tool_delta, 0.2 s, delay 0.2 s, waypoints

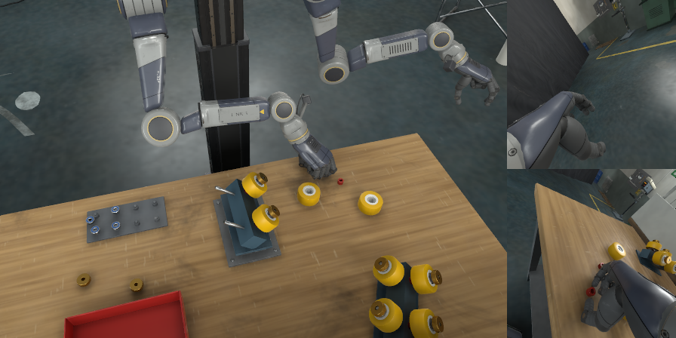R 174 873 731, 0 100 0, 86 0 -51, 14, tips 17 27 107, 17 67 108, 6 43 74, -10 40 66, -21 39 59. L 666 790 946, 20 97 -14, -94 23 26, 62, tips 15 -8 124, 24 -85 125, 6 -85 125, -10 -40 67, -21 -39 59. Base. Camera 870, 0 76 65, 100 0 0

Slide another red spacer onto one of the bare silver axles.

R502500499500500500499t501500501i500500500m500500500r500500500l500500500 L500500500500500500499t500500500i500501500m500500500r500500500l500500500 B500500500
